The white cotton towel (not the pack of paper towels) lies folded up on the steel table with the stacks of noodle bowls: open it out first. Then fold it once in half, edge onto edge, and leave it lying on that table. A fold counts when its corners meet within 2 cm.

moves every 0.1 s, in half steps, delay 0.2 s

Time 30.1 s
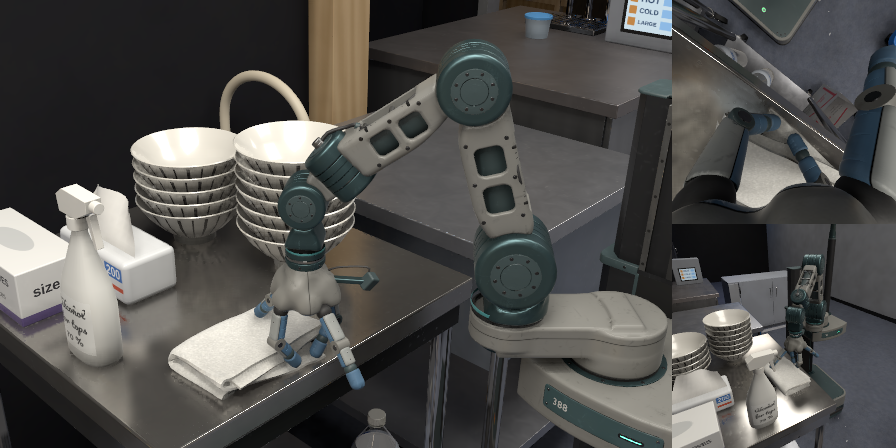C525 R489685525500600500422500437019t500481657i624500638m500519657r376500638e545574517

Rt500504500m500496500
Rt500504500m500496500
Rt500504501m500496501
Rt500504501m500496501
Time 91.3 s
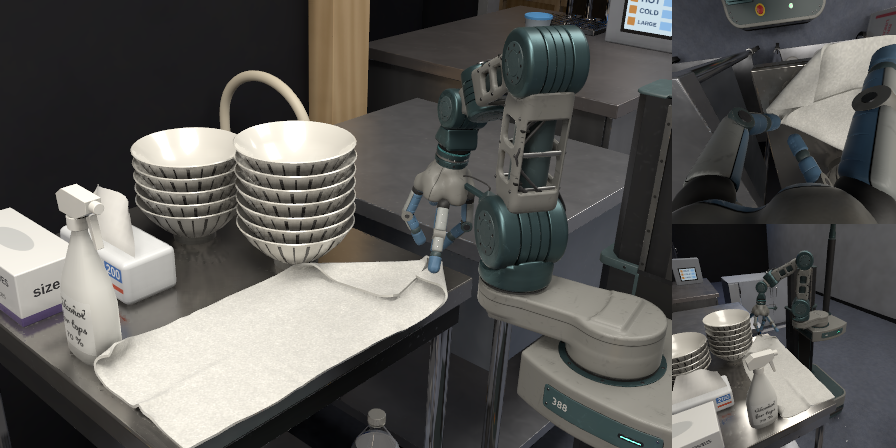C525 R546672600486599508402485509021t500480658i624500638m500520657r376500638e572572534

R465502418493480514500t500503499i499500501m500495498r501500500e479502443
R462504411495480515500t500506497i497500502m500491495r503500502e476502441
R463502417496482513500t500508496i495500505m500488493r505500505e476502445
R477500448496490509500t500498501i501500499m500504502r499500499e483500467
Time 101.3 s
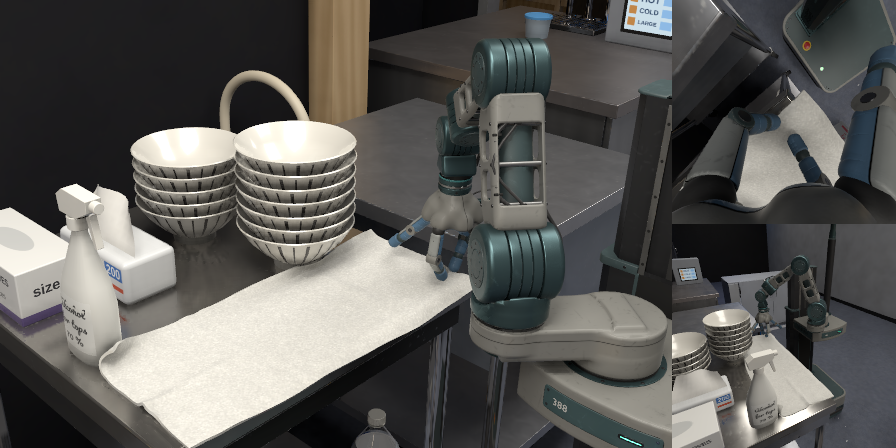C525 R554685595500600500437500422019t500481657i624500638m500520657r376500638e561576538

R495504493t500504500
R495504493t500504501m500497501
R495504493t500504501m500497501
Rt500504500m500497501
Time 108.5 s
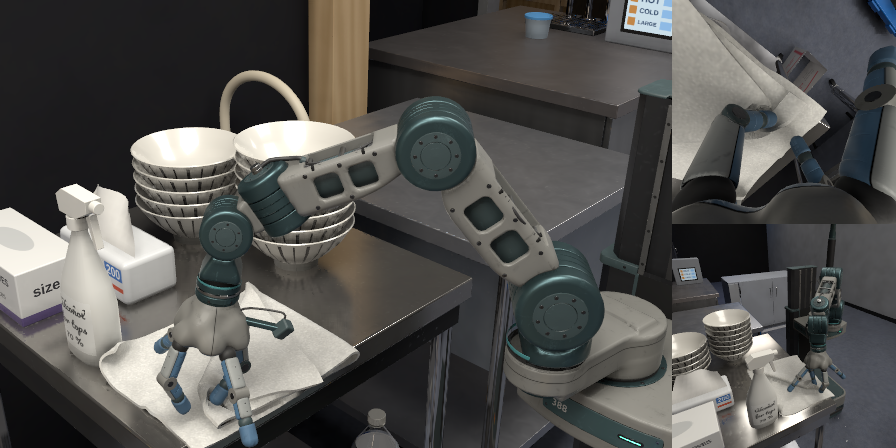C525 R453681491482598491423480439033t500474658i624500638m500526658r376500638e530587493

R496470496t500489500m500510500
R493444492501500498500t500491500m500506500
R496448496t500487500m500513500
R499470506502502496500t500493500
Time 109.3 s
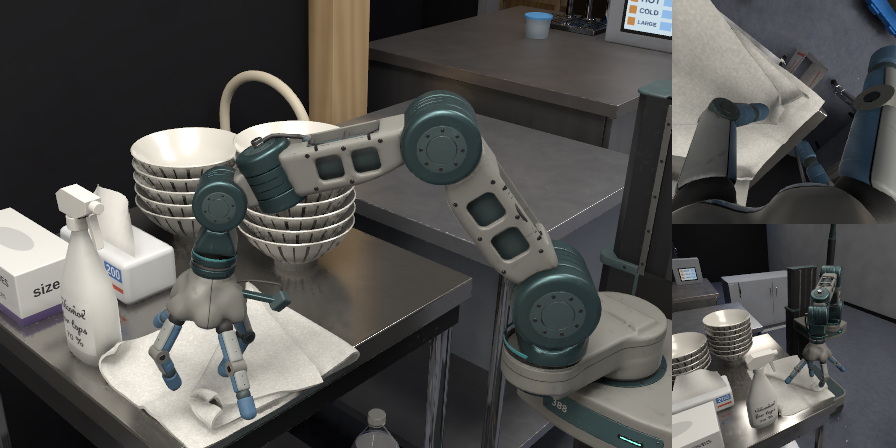C525 R454671495485599495421485440060t500460658i624500638m500539658r376500638e532585494

R535506596505512489500
R538510595505514489500
R541518588504516488500
R541530579502516487500
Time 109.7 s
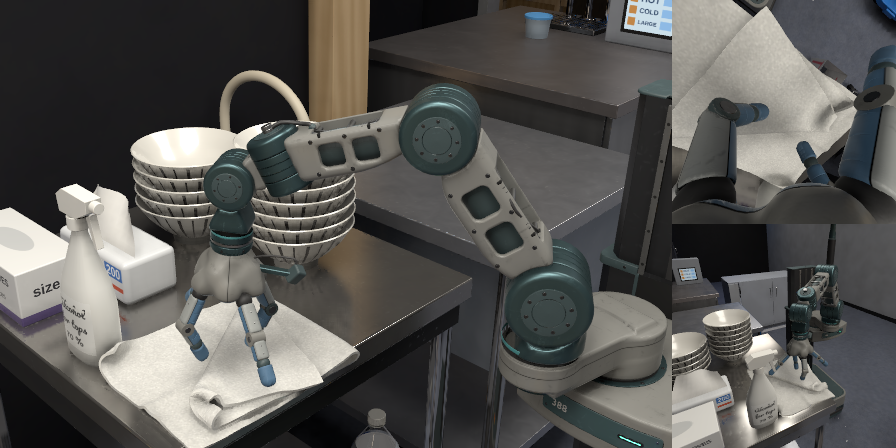C525 R460672513492600498417492445060t500460658i624500638m500539658r376500638e533584500

R530538555500514491500
R520538532500508496500
R509532513501504498500
R504524506
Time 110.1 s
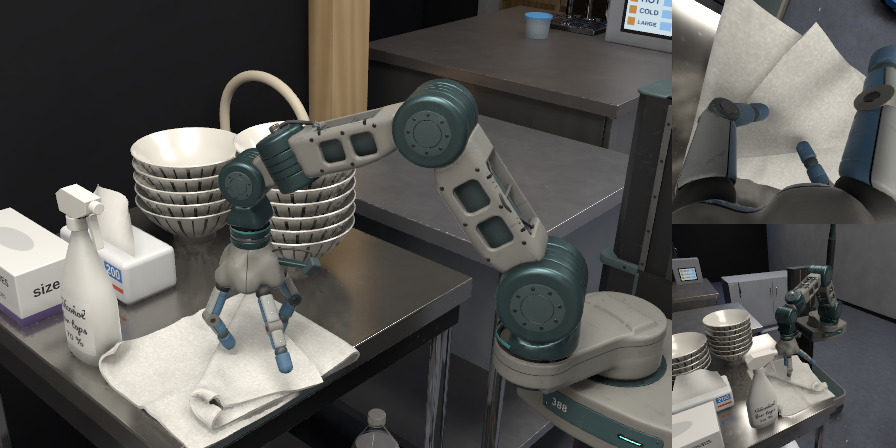C525 R469679529499600499410499455060t500460658i624500638m500539658r376500638e532585507

R508514515
R517504529500498500500
R521502539
R521502539
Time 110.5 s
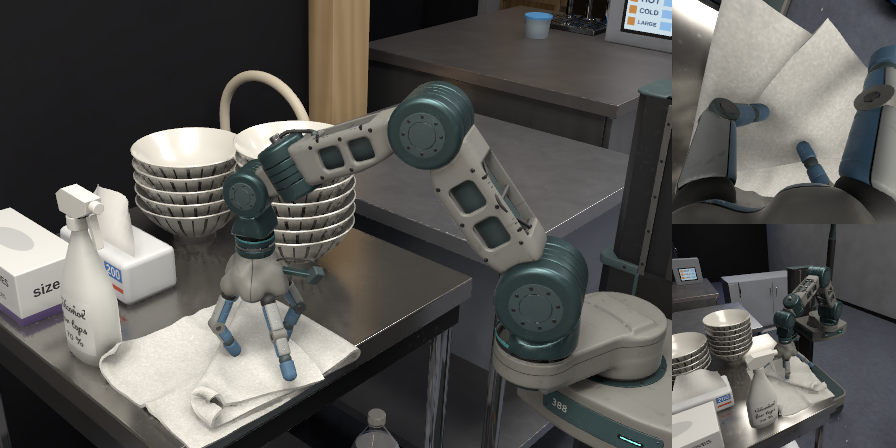C525 R471683532500600500410500456060t500461657i624500638m500539658r376500638e531586509

R520502537501498498500
R520502537
R521502539500498500500
R521502539
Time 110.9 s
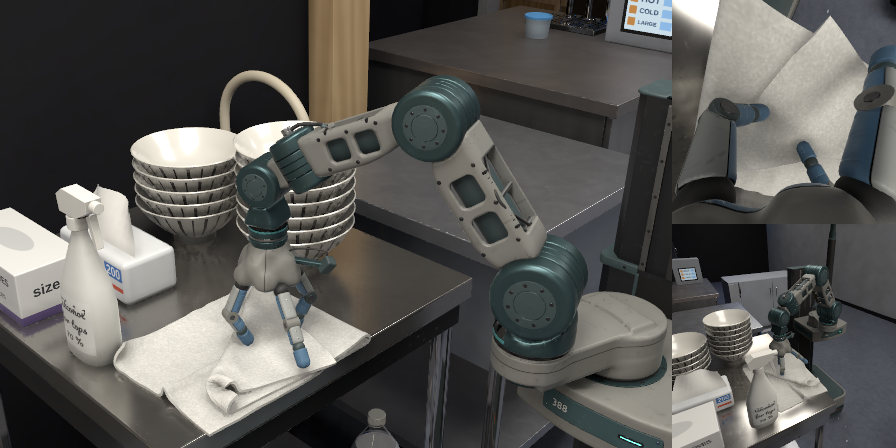C525 R475683540500600500411500455060t500461657i624500638m500539658r376500638e533585512

R521500538500498500500
R520498537
R513484524
R504468509t500506500m500494500
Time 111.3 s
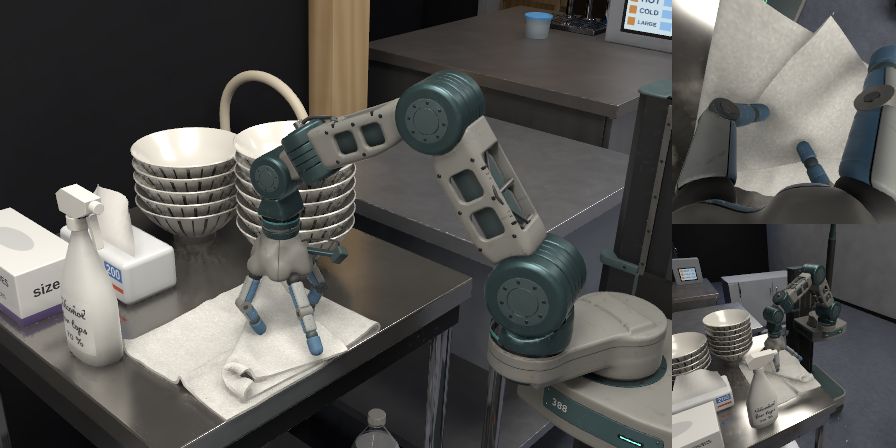C525 R480683548500600500411500453060t500461657i624500638m500539658r376500638e534584516

R500466500t500512500m500488500
R501472498t500512500m500488500
R504480496500506500500t500506500m500494500
R509484491500512500500t500511495i497500502m500483493r503500502
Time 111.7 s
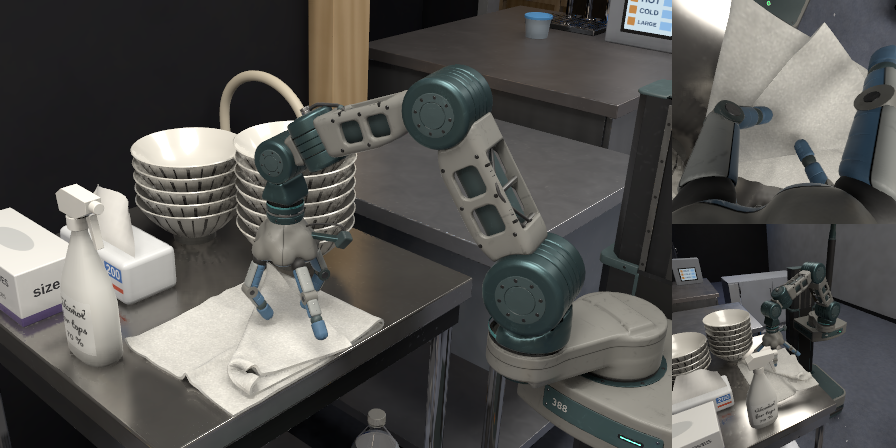C525 R481677550500600500412500453044t500469658i624500638m500532658r376500638e537582516

R518488487500520500500t500504500i501500500m500495500r500500499
R522488487501526498500t500508497i498500502m500488495r502500502
R527490482501530498500t500514494i495500504m500479489r503500503
R529492479500534500500t500501500i500500499m500498500r499500500
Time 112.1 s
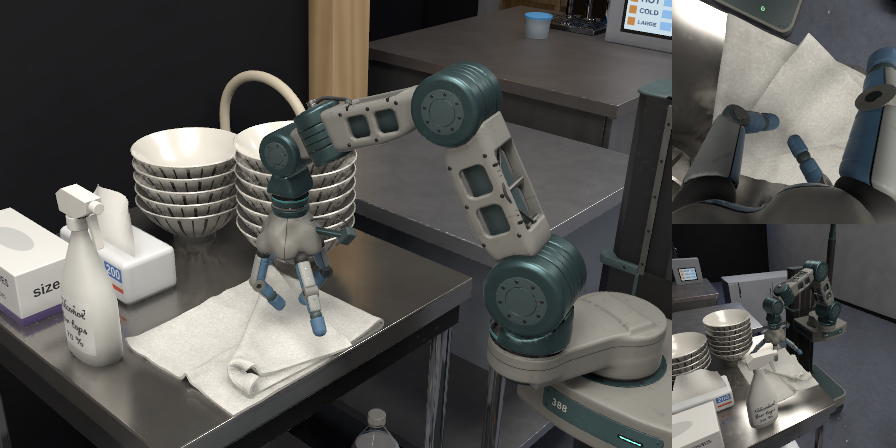C525 R483674548500600500407500463024t500478656i623500639m500521655r378500639e539580514

R531494478500536500500t500503499i498500502m500494498r504500503
R531494478500536500500t500490505i504500496m500515508r497500497
R531496478500536500500
R531496478498536499500
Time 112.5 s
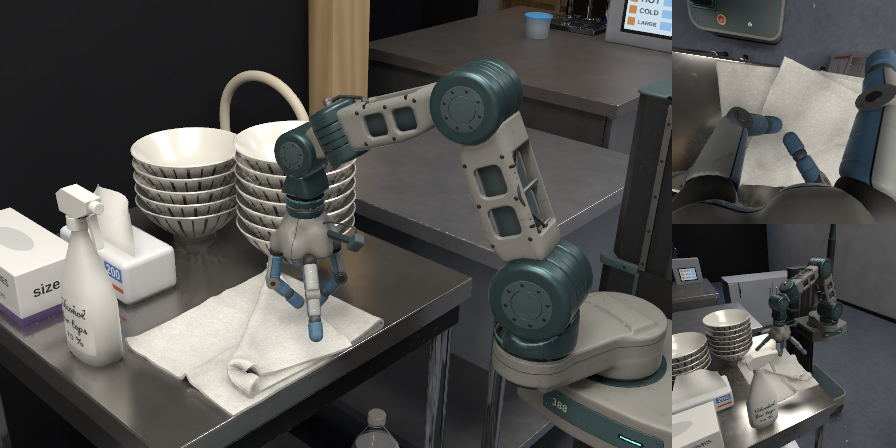C525 R489673544500600500401500484009t500484654i621500640m500511652r379500640e545578509

R531498478498536499500
R530500479501534498500
R518500487501522498500
Rm500501500
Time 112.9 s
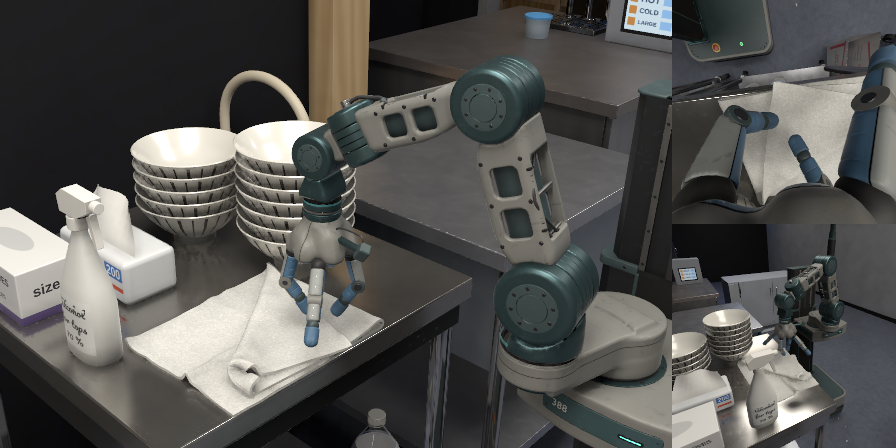C525 R496672539500600500401500515027t500477657i624500638m500523657r376500638e551576505

R500500500
hold
hold
hold
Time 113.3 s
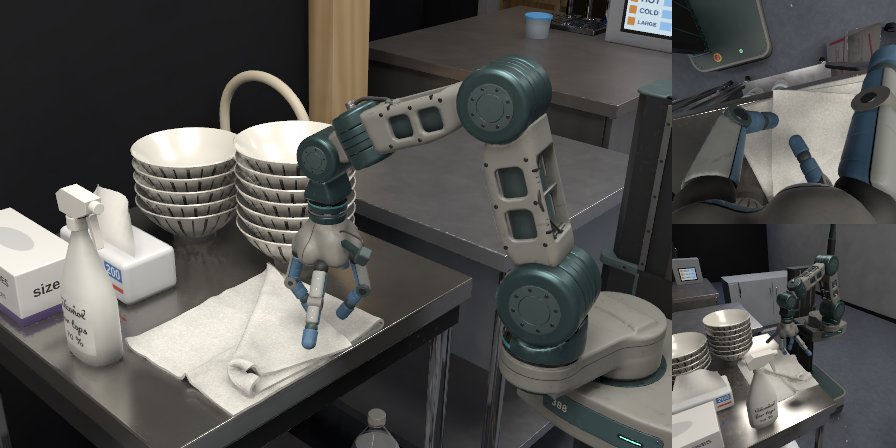C525 R497672538500600500402500521027t500477657i624500638m500523657r376500638e552575503

R521518486500504504500
R540534473501506507500
R541536471502506505500
R530532479501506503500
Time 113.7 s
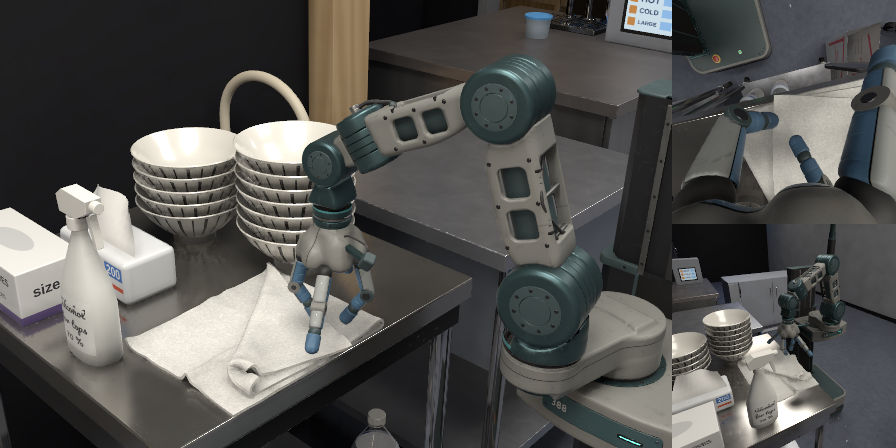C525 R500675536499600500403499523028t500477657i624500638m500524657r376500638e554575502

R517528488501504503500
R507522495
R503516499
R500514500t500504500m500495500
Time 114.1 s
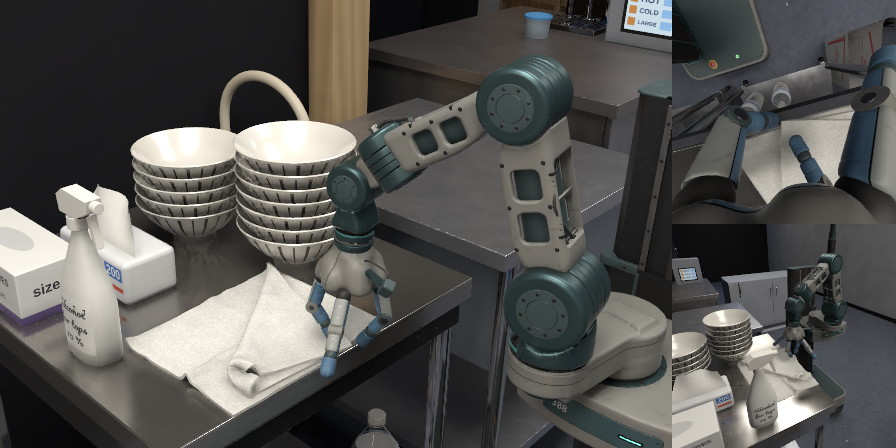C525 R506681532496600501403496526028t500477657i624500638m500524657r376500638e558574499

R497508501
R495502502t500504500m500495500
R495500502t500504500m500495500
R495500502t500504500m500495500
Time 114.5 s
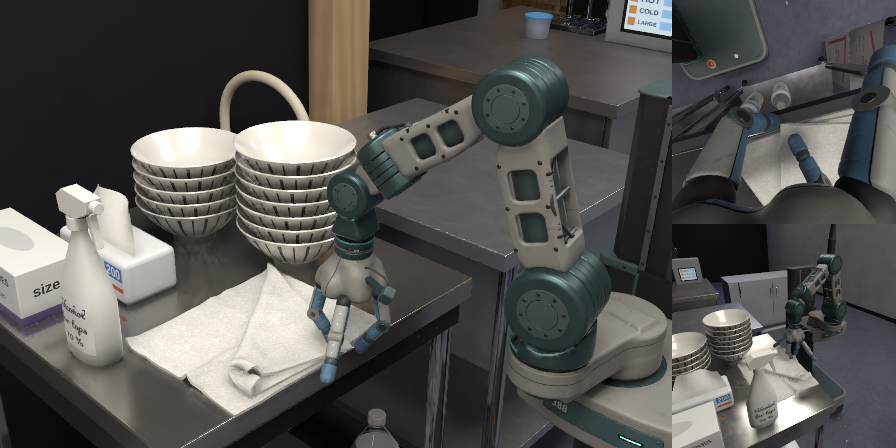C525 R505683532496600501403495526021t500480657i624500638m500520657r376500638e556575500

R495500502t500504500m500495500
R493502501t500504500m500495500
R493502501t500504500m500495500
R495500502t500505500m500495500
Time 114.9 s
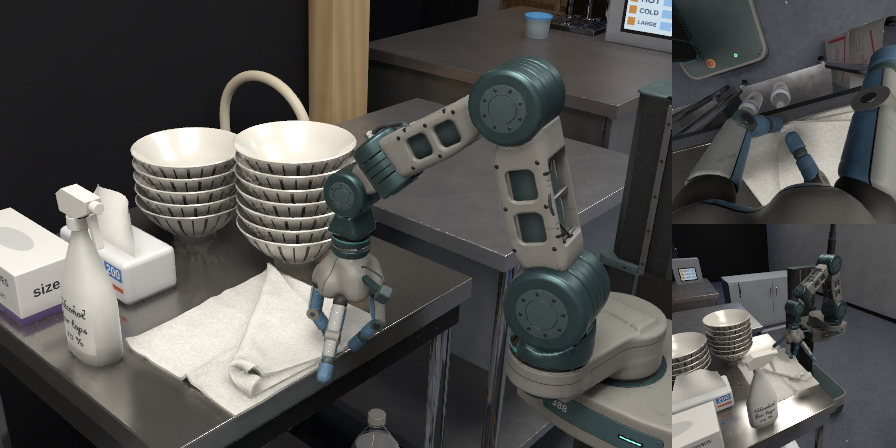C525 R504683532496600501403496526011t500485657i624500638m500515658r376500638e556575500

R497500501t500505500m500495500
R497498501t500505500m500495500
R495480502t500506500m500494500
R490462502t500507499m500493499
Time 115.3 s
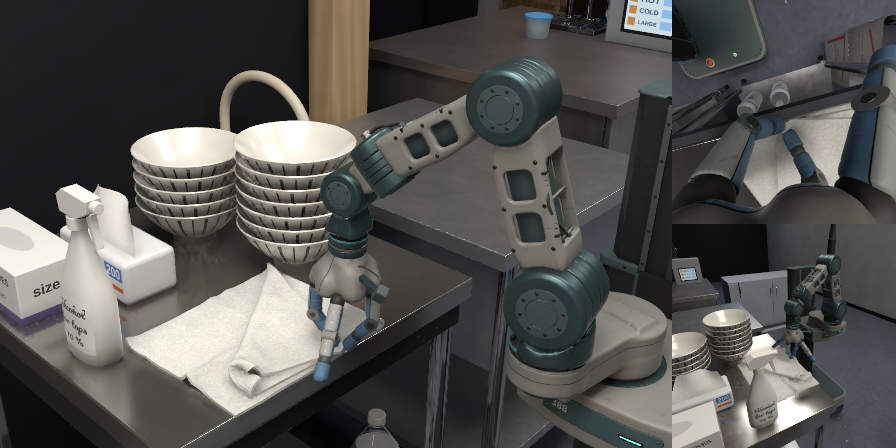C525 R503683533496600501403496526003t500489658i624500638m500511658r376500638e555575501

R487452503t500508496m500489494r500500501
R487454503t500520488i497500503m500471482r504500503
R492470503t500530479i494500505m500458467r507500506
Rt500532477i493500506m500455462
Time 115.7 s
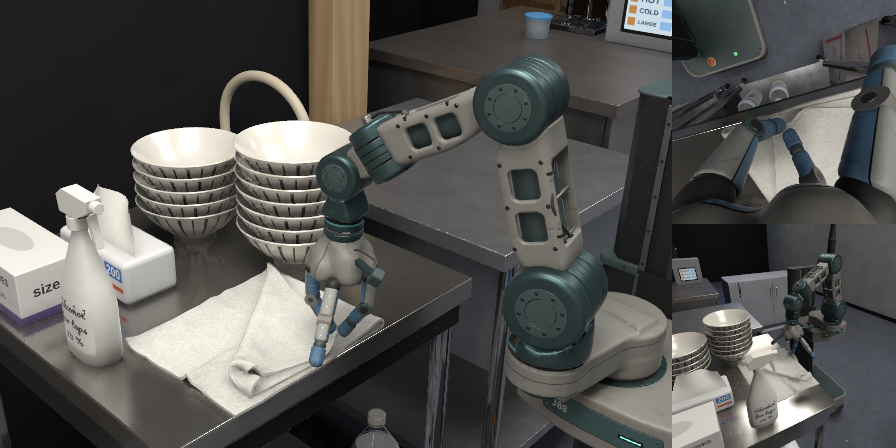C525 R502677533496600501403496526001t500490660i624500638m500510660r376500638e557574499

Ri493500506r507500505
Ri493500505r507500505
Ri493500505r507500505
R487482500499500502500i493500505r507500505
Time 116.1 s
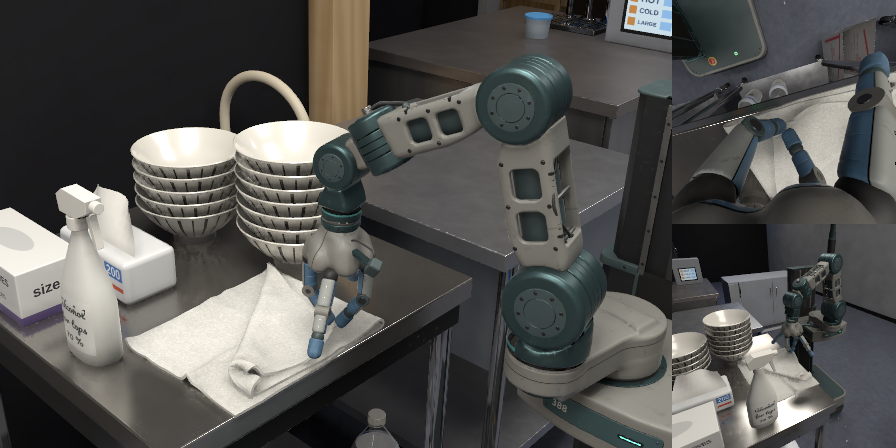C525 R500673533496600501403496526000t500491659i617500644m500509659r383500644e557574499

R464450500499500506500i493500505r507500505
R444432501499500511500i493500505r507500504
R433432500500500513500i496500502r507500504
R424442500500500518500i499500500r508500504
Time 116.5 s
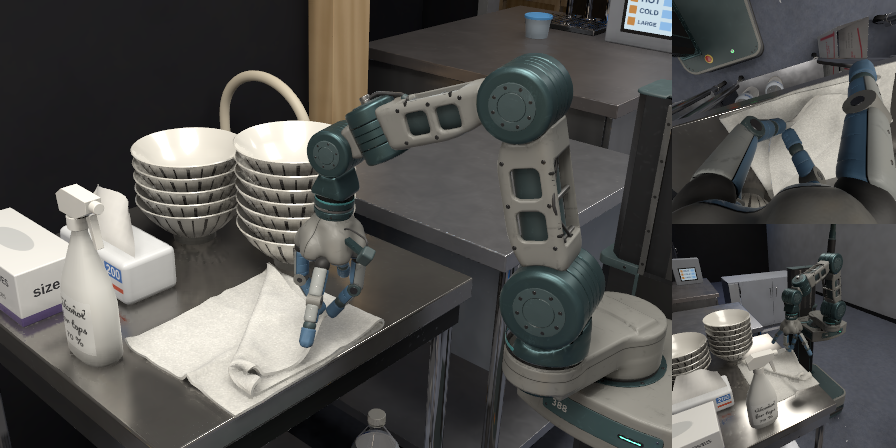C525 R496666533493600501404493526000t500491659i608500651m500509659r392500650e558574499

R415450500502500523500i502500499r507500504
R406462500503500526500i497500501
R402480500503500526500
R399498501502502528500i498500501
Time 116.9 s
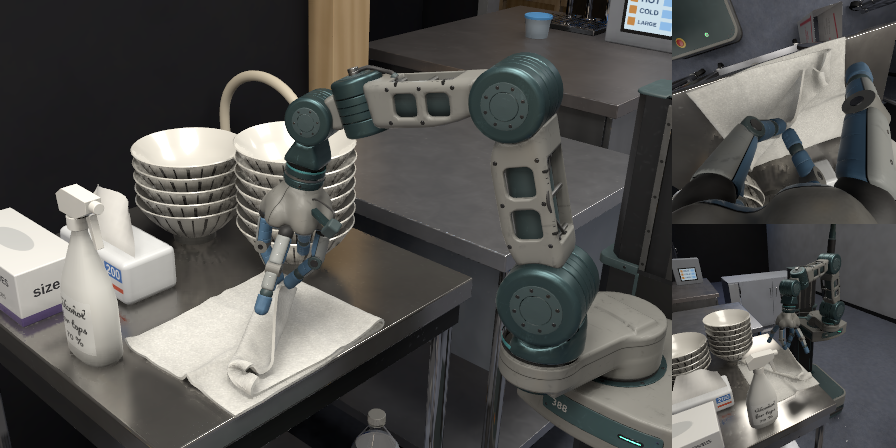C525 R478654534479598502406479526000t500491659i607500652m500509659r401500655e555574500

R400512499500502527500i496500502
R403520498500502527500i495500502
R406528500501502525500i497500502
R414538502501500525500i497500501e454530511
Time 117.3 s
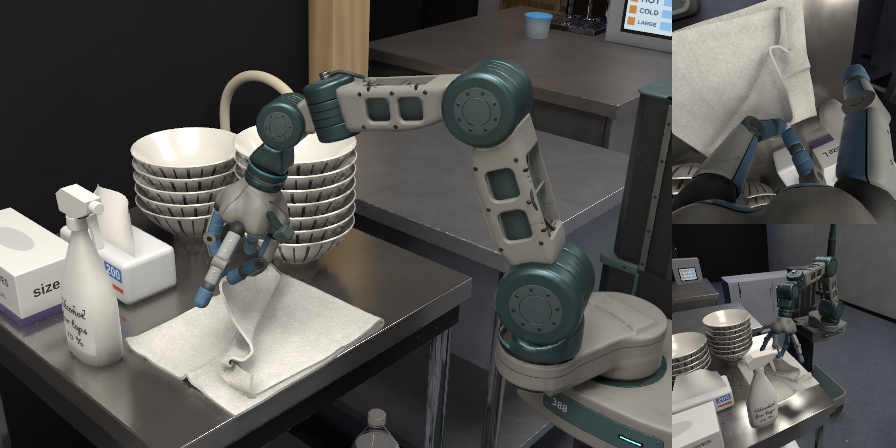C525 R457654534462593504411463526000t500491659i602500654m500509659r402500656e547577504

R421552501501500525500i498500501
R431560499501500521500i499500500
R441562502501500516500i499500500
R452560503
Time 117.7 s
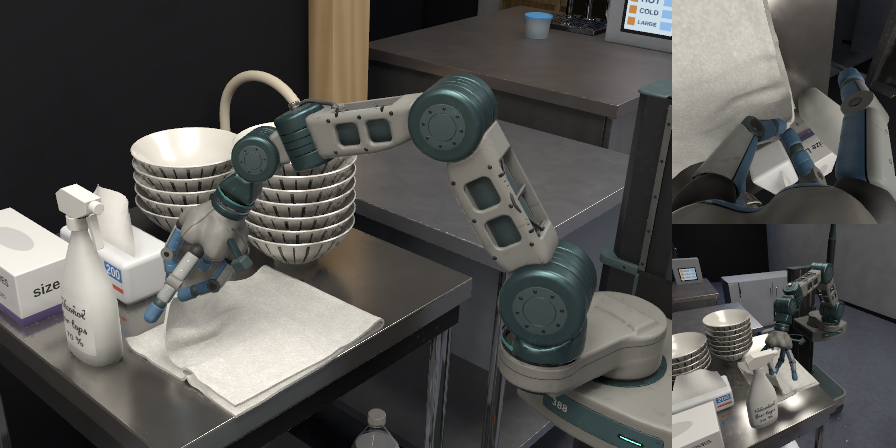C525 R439663534448585504418449526000t500491659i598500656m500509659r402500656e537583507

R460554500
R469548500
R476546499
R487536500
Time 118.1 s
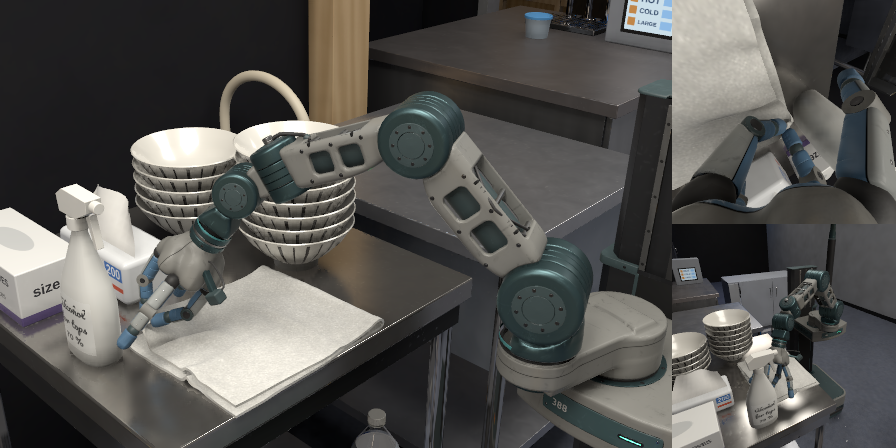C525 R429673534444583504421445526000t500491659i597500656m500509659r402500656e528590510

hold
R500504500
hold
hold
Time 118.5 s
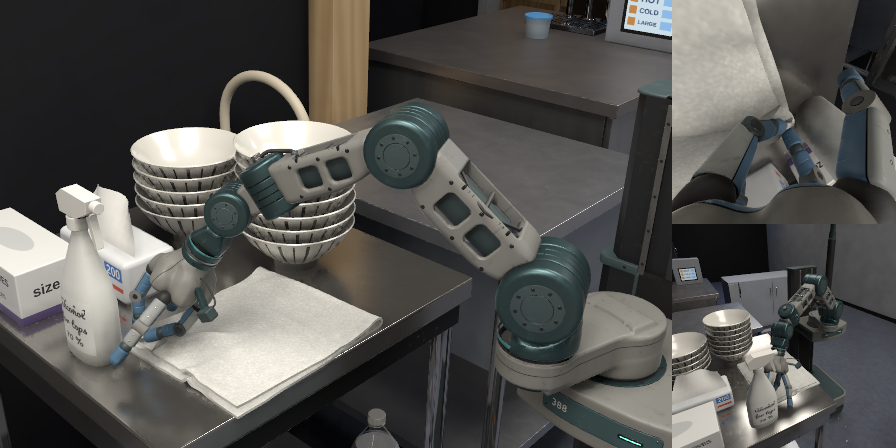C525 R426680534444583505421445526000t500491659i597500656m500509659r402500656e524594511

hold
hold
Rm500456463
Rt500523484i506500497m500465473r494500497
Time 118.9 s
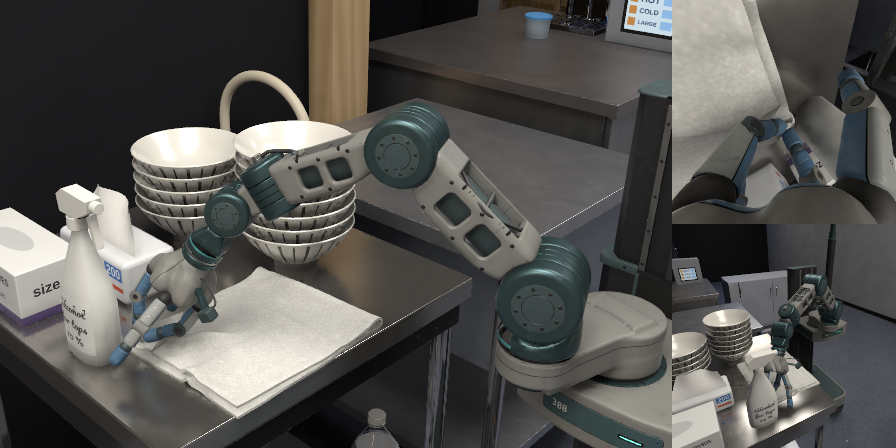C525 R426680534444582505421444526000t500491659i597500656m500509659r402500656e524594511

Rt500504493i515500492m500489489r485500491
Rt500489498i520500488m500510497r482500488
Rt500486500m500514499r486500490
Rt500486501i514500490m500515500r488500491
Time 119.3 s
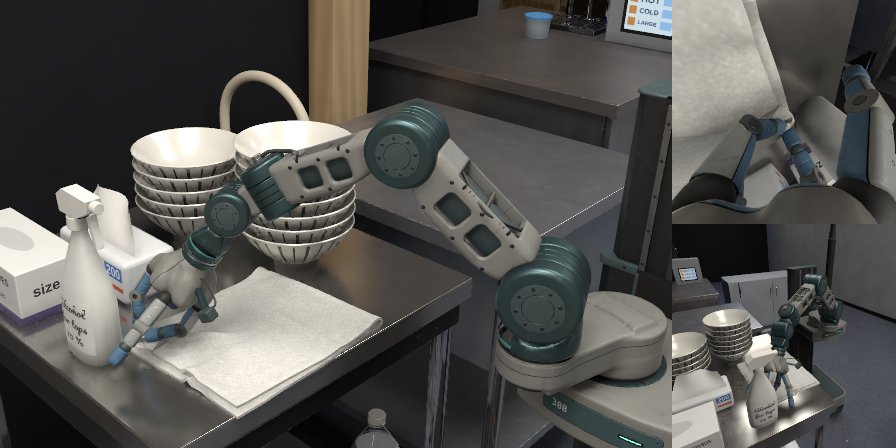C525 R426680534444582505421444526001t500490657i606500651m500510658r394500651e524594511

Rt500493501i509500492m500508501
Rt500499500
Rm500499501r496500497
Rr497500497
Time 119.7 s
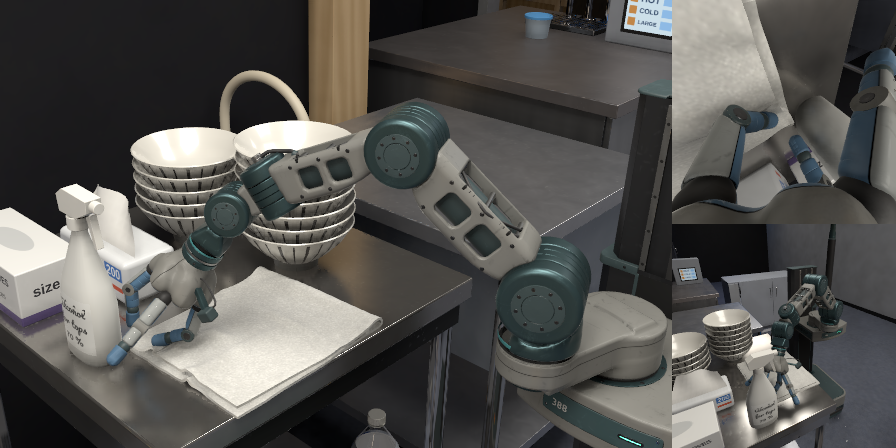C525 R426680534444582505421444526028t500476657i622500640m500523657r380500641e524594511

Rm500499500
Rr499500499
hold
hold
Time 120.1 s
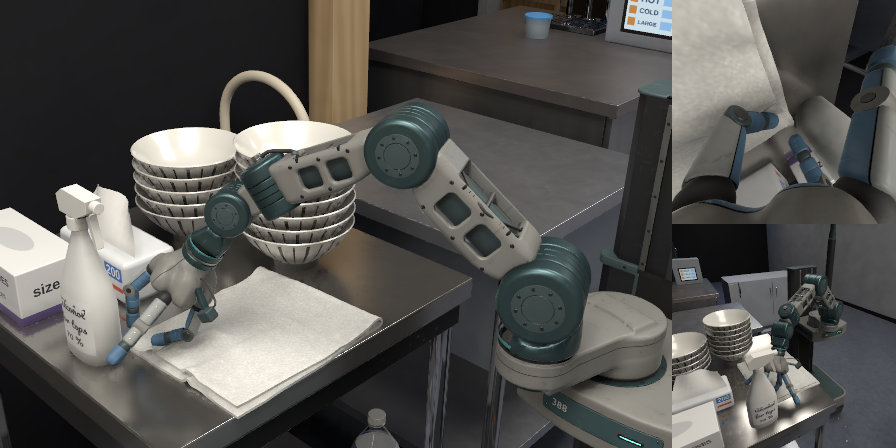C525 R426680534444582505421444526026t500477657i624500639m500522658r377500638e524594511

R502478501
R506456501
R512448499
R515454496
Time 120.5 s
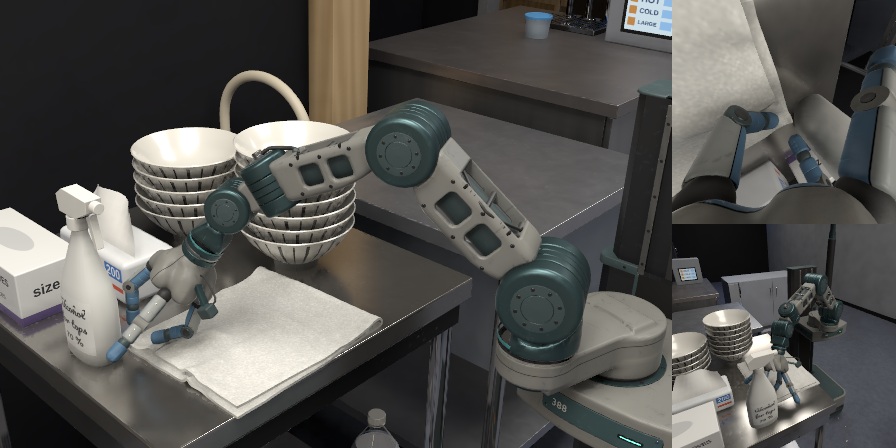C525 R426677534443582505421444526026t500477657i624500639m500522657r376500638e524593511

R525462490503494495500
R536466487508488488500
R547470483511482483500
R551472479512478477500
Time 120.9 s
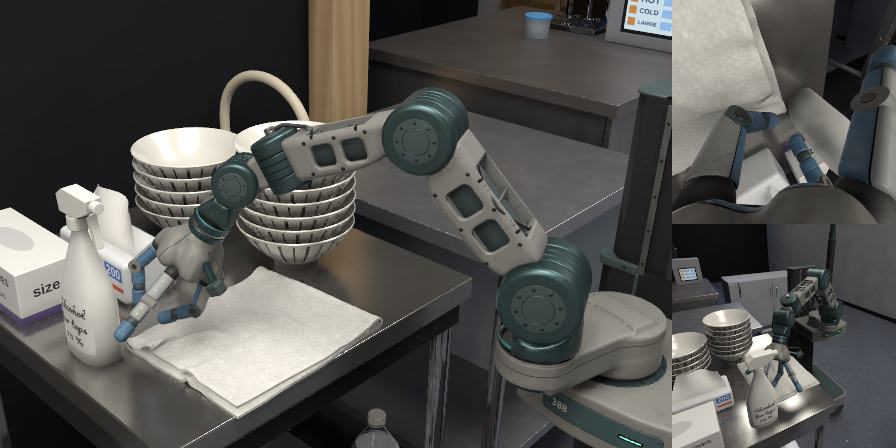C525 R430669533444583504420445524026t500477657i624500639m500522657r376500638e529588509

R555476476511476474500
R558478473508476475500
R565478472508476475500
R571474470508476475500
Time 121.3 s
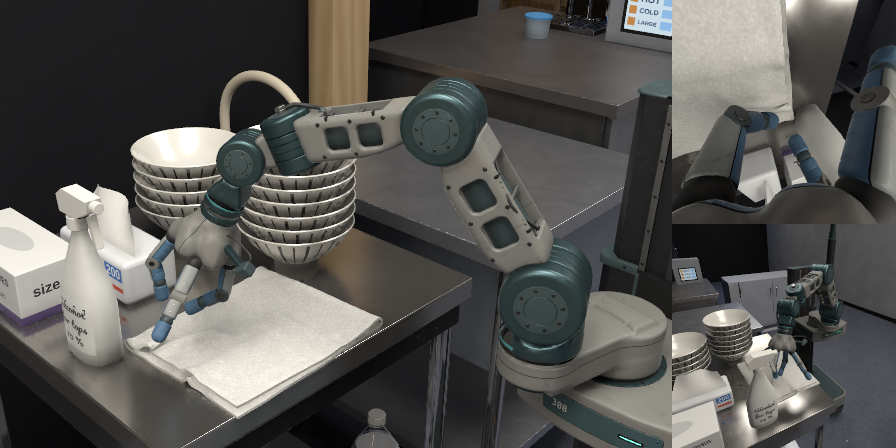C525 R442662529458591504409458506026t500477657i624500638m500522657r376500638e534583506

R574470468505478476500
R579468468502484479500
R583464468501488480500
R587464465500488482500
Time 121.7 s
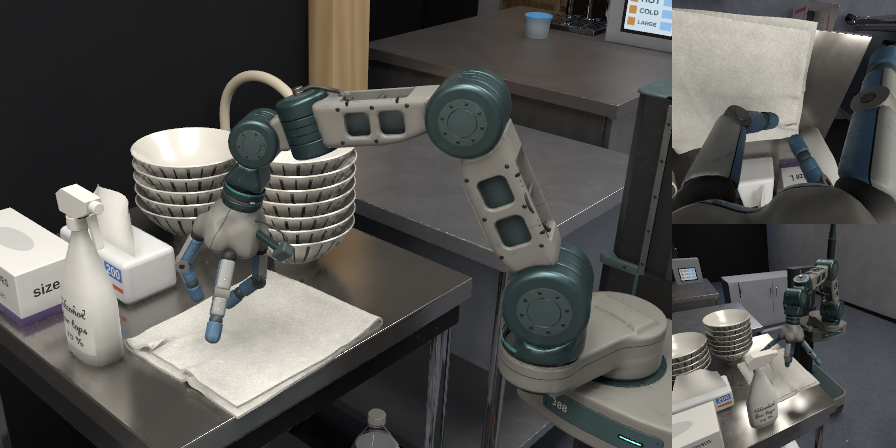C525 R457657522473596502404473489026t500477657i624500638m500522657r376500638e541579501

R589464466498490486500
R583466468499494488500
R555478480500496491500
hold
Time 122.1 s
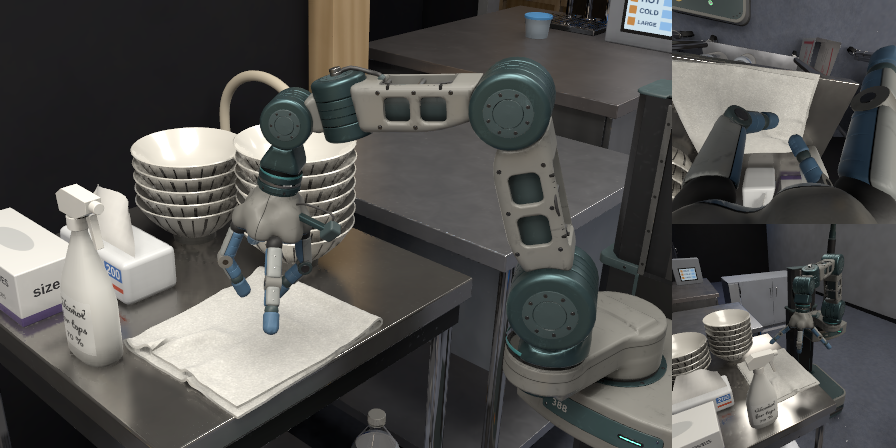C525 R475649515482598500403483482026t500477657i624500638m500522657r376500638e553574496

hold
hold
hold
R470510510500514504500
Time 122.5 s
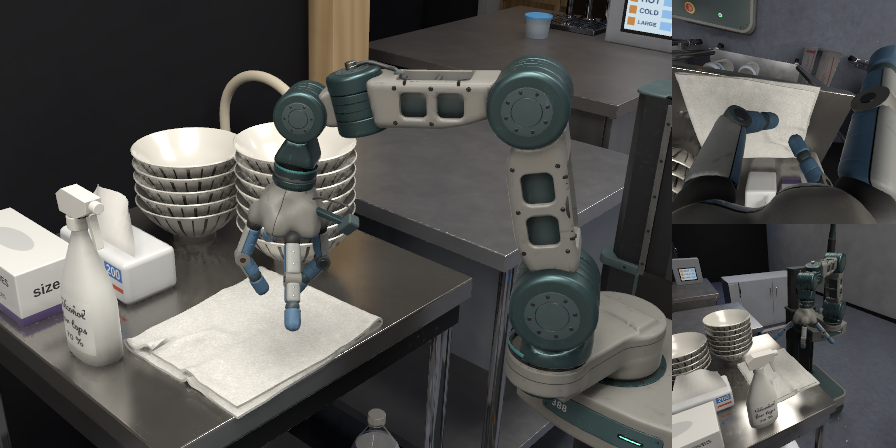C525 R480648513485599500403485481026t500477657i624500638m500522657r376500638e558573494

R441522520499526511500
R426530523500530513500
R426528523499532515500
R426526523499532515500
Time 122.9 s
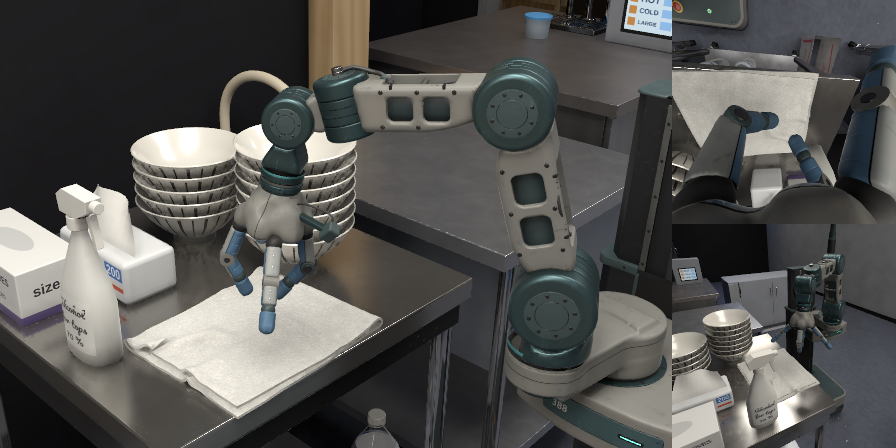C525 R472650516481598502402481492026t500477657i624500638m500522657r376500638e554574495

R427528526498532517500
R427528526496530516500
R428528524496530516500
R425528525496530518500
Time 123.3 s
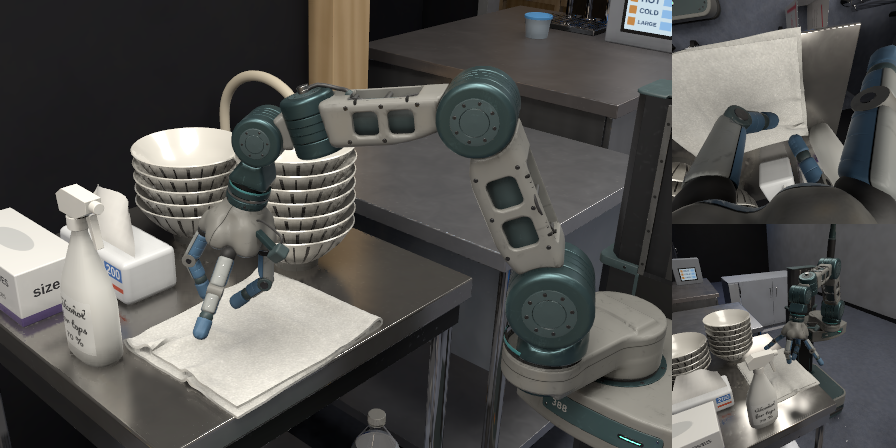C525 R457656521472596506405472515026t500477657i624500638m500522657r376500638e544578498

R431526521496528518500
R456516516498518513500
hold
hold
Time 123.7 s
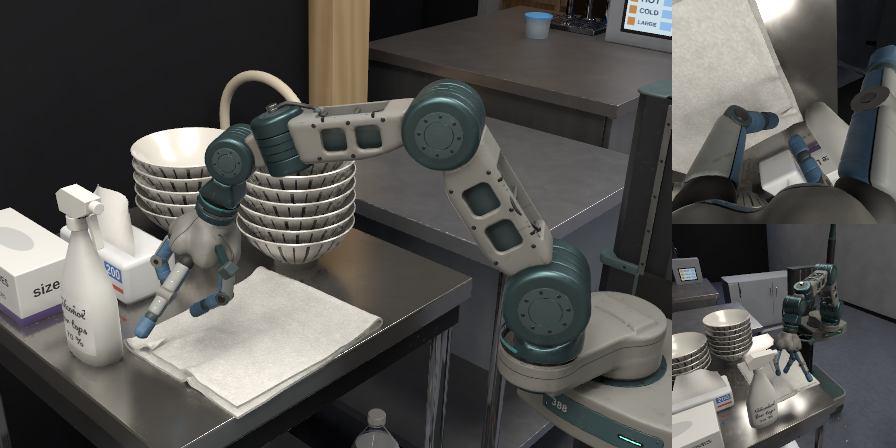C525 R442662526464593510414463535026t500477657i624500638m500522657r376500638e534583502

hold
hold
R537480485498494495500t500488500m500513500
R575460470497490487500t500476500m500525500
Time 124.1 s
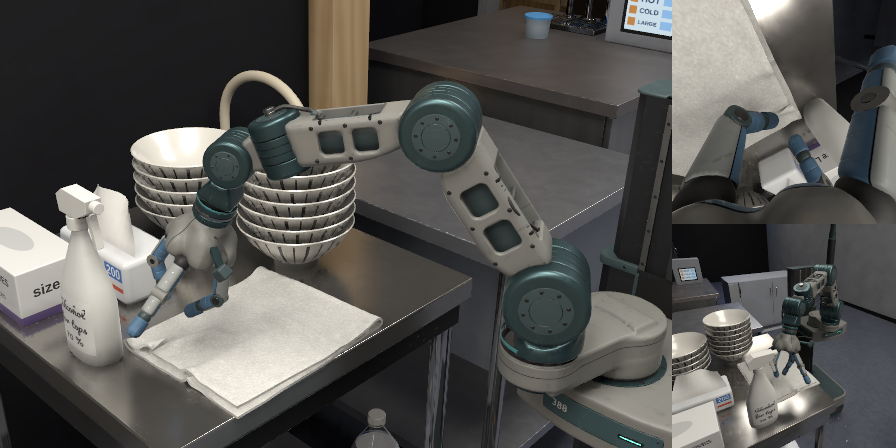C525 R441662527463592510415461536026t500477657i624500638m500522657r376500638e533584502

R594450464499486484500t500476500m500525500
R595456462499484484500
R594460464498484481500e564478470
R597460462498484481500
